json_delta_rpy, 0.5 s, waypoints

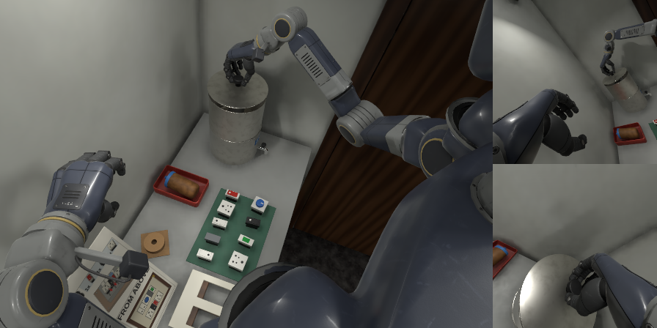R 640 -212 1040, 0 0 -100, 93 38 0, 23, tips 15 28 124, 22 65 125, 4 67 126, -13 61 122, -28 62 109. L 420 248 1171, 38 -32 -87, -66 56 -50, 43, tips 15 -18 124, 21 -76 125, 4 -76 126, -12 -77 122, -27 -79 109. Base. Camera 100 284 1638, 40 -43 -81, -64 -76 9

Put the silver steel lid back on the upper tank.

{"right": {"position": {"x": -0.3, "y": -1.1, "z": -11.9}, "grip": 0.08, "thumb": {"thumb_x": 3.4, "thumb_y": 34.0, "thumb_z": -14.5}, "index": {"index_x": -1.8, "index_y": -21.1, "index_z": -8.0}, "middle": {"middle_x": 1.0, "middle_y": -16.0, "middle_z": -7.0}, "ring": {"ring_x": 0.0, "ring_y": -0.1, "ring_z": 0.0}, "little": {"little_x": 0.1, "little_y": 0.0, "little_z": 0.0}}, "left": {"position": {"x": 0.1, "y": 0.2, "z": -0.1}, "thumb": {"thumb_x": 0.0, "thumb_y": 0.4, "thumb_z": -0.2}, "index": {"index_x": -0.1, "index_y": 0.8, "index_z": 0.1}, "middle": {"middle_x": 0.0, "middle_y": -0.3, "middle_z": 0.1}, "ring": {"ring_x": 0.0, "ring_y": 0.2, "ring_z": 0.0}, "little": {"little_x": 0.4, "little_y": 0.2, "little_z": 0.0}}}
